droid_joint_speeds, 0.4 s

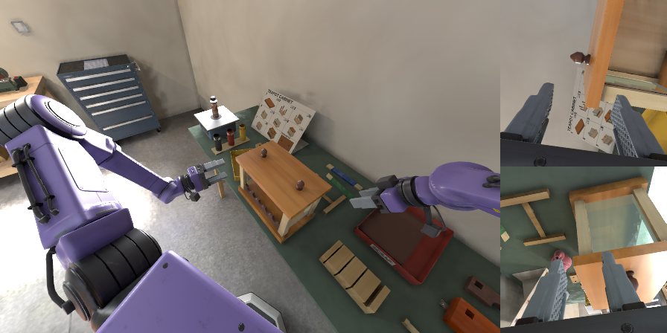R joints 151 22 21 109 3 -37 -46, 522 -115 315, 21 45 -87, -90 43 0, 40. L joints 155 55 -36 124 112 -83 -66, 448 353 262, 85 -52 0, 0 0 -100, 65. Torso joints 833. Base. Camera 119 40 749, 59 34 -73, 50 -87 0

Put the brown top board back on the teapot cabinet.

[0.00, 0.00, 0.00, 0.00, 0.00, 0.00, 0.00, 0.57, -0.01, 0.01, 0.01, -0.02, -0.01, 0.01, 0.00, 0.31, 0.000, 0.000, 0.000, 0.000]
